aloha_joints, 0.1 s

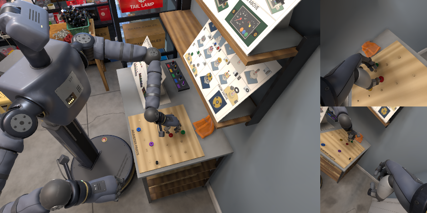R joints 36 77 -19 123 92 -73 -1, 441 -300 352, 0 0 -100, 76 64 0, 11, tips 17 28 107, 17 66 108, 6 43 74, -10 40 66, -21 39 60. L joints 75 26 -106 96 38 -86 118, 552 125 103, 1 0 -100, -81 -58 -1, 28, tips 15 -26 125, 24 -68 126, 7 -68 126, -10 -40 66, -22 -39 60. Torso joints 791. Base. Camera 662 -400 1082, -19 55 -81, 95 31 -1
[1.310, 0.452, -1.842, 1.683, 0.666, -1.503, 2.068, 0.29, 0.015, -0.026, 0.125, 0.024, -0.068, 0.126, 0.007, -0.068, 0.126, -0.010, -0.040, 0.066, -0.022, -0.039, 0.060, 0.630, 1.351, -0.333, 2.141, 1.602, -1.276, -0.024, 0.12, 0.017, 0.028, 0.107, 0.017, 0.066, 0.108, 0.006, 0.043, 0.074, -0.010, 0.040, 0.066, -0.021, 0.039, 0.060, 0.791, 0.000, 0.000, 0.000]

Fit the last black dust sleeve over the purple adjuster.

[1.304, 0.333, -1.844, 1.662, 0.663, -1.504, 2.039, 0.29, 0.015, -0.026, 0.125, 0.024, -0.068, 0.126, 0.007, -0.068, 0.126, -0.010, -0.040, 0.065, -0.021, -0.039, 0.060, 0.629, 1.352, -0.332, 2.141, 1.603, -1.276, -0.024, 0.12, 0.017, 0.028, 0.107, 0.017, 0.066, 0.108, 0.006, 0.043, 0.073, -0.010, 0.040, 0.066, -0.021, 0.039, 0.059, 0.790, 0.000, 0.000, 0.000]
